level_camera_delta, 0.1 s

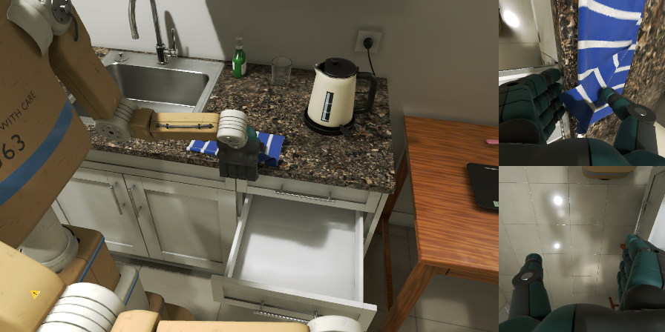R 103 752 168, 0 100 0, 20 0 98, 156, tips 0 -96 181, 43 93 184, 14 93 184, -14 93 184, -43 93 184. L -14 861 903, 11 87 49, 17 -50 85, 78, tips 0 53 181, 43 -51 184, 14 -51 184, -14 -51 184, -43 -51 184. Camera 1784, 0 71 71, 100 0 0

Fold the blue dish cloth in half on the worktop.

R500500500500500500500 L500490501496500501496t500497500i500501500m500501500r500501500l500501500
